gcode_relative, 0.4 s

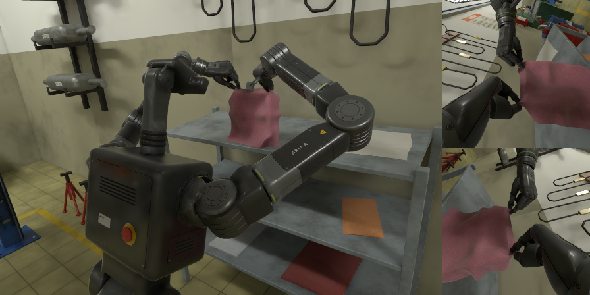R 624 -32 1101, 68 8 -73, 28 89 36, 0, tips 8 45 123, 20 52 126, 6 45 63, -10 43 56, -22 42 51. L 624 117 1104, 67 -16 -73, -18 91 -36, 0, tips 14 -44 124, 16 -58 126, 7 -45 63, -10 -43 56, -22 -42 51. Camera -315 -587 1289, 71 61 -34, 62 -78 -9

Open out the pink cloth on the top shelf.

T1 G91 G1 X50.0 Y-0.9 Z-50.3 A-6.2 B1.1 C1.5 S0.0
T1 M100 (thumb) -0.6 -1.5 0.6
T2 G91 G1 X49.7 Y-0.6 Z-50.7 A6.2 B0.7 C-1.8 S0.0
